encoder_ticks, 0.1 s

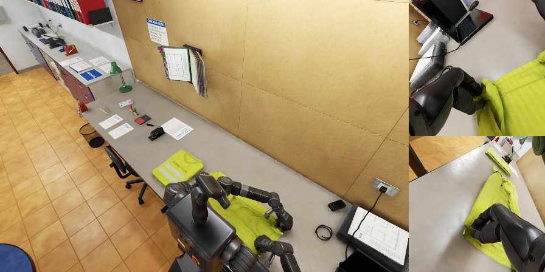R joints 14 68 -44 126 81 -52 -49, 252 -199 19, 0 1 -100, 4 100 1, 3, tips 15 38 125, 21 55 126, 4 56 125, -13 55 122, -28 56 109. L joints 66 -13 -85 47 85 -49 -37, 455 -227 19, 0 0 -100, -3 100 0, 16, tips 15 -24 125, 21 -54 126, 4 -55 126, -12 -58 121, -28 -57 109. Torso joints 282. Base. Camera -244 -351 1359, 49 55 -68, 71 -70 -6
2204,2823,1546,3487,2968,1461,1488,3,15,38,125,21,55,126,4,56,125,-13,55,122,-28,56,109,2804,1900,1085,2580,3016,1491,1628,16,15,-24,125,21,-54,126,4,-55,126,-12,-58,121,-28,-57,109,282,0,0,2048

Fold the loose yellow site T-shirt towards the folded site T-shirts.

2204,2823,1546,3485,2968,1460,1487,0,15,46,124,21,47,124,4,51,126,-13,50,122,-28,51,109,2800,1901,1086,2577,3017,1495,1621,9,15,-25,125,21,-48,124,4,-49,125,-12,-54,121,-28,-52,109,281,0,0,2048
